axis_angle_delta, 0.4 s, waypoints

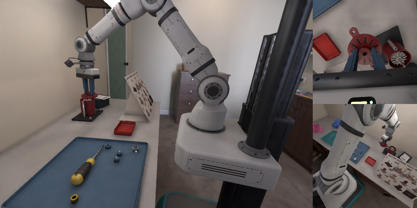R 643 -23 968, 0 0 -100, 98 -22 0, 29. Base. Camera 156 613 1164, 19 -93 -31, -97 -22 6

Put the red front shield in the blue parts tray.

position: -11.5 11.9 -1.5; rotation: 0.65 0.76 -0.05 0.2; gripper: 0.0
